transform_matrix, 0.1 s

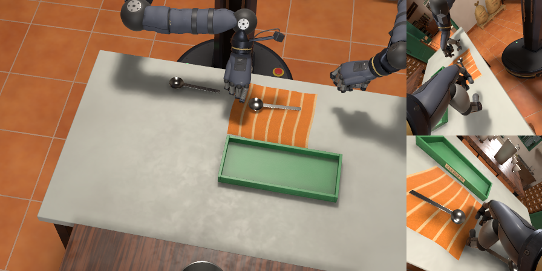R 514 64 39, 1 0 -100, 100 -3 1, 16, tips 17 25 106, 17 69 108, 6 43 74, -10 40 66, -22 39 60. L 487 366 76, -1 -3 -100, 12 99 -3, 16, tips 17 -25 106, 17 -69 108, 6 -43 74, -10 -40 66, -22 -39 59. Base. Camera 1687 90 1616, -54 -7 -84, -11 99 -1
right matrix: 0.029 1.000 0.006 0.514 1.000 -0.029 0.002 0.064 0.002 0.006 -1.000 0.039; gripper: 0.016; thumb: 0.017 0.025 0.106; index: 0.017 0.069 0.108; middle: 0.006 0.043 0.074; ring: -0.010 0.040 0.066; little: -0.022 0.039 0.060
left matrix: -0.993 0.121 -0.008 0.487 0.121 0.992 -0.029 0.366 0.004 -0.030 -1.000 0.076; gripper: 0.016; thumb: 0.017 -0.025 0.106; index: 0.017 -0.069 0.108; middle: 0.006 -0.043 0.074; ring: -0.010 -0.040 0.066; little: -0.022 -0.039 0.059
base: 0.000 0.000 0.000

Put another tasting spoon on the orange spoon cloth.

right matrix: 0.051 0.999 0.004 0.503 0.999 -0.051 0.001 0.010 0.001 0.004 -1.000 0.038; thumb: 0.017 0.025 0.107; index: 0.018 0.069 0.108; little: -0.021 0.039 0.060
left matrix: -0.993 0.121 -0.007 0.487 0.121 0.992 -0.028 0.366 0.004 -0.028 -1.000 0.076; thumb: 0.017 -0.025 0.107; little: -0.021 -0.039 0.060
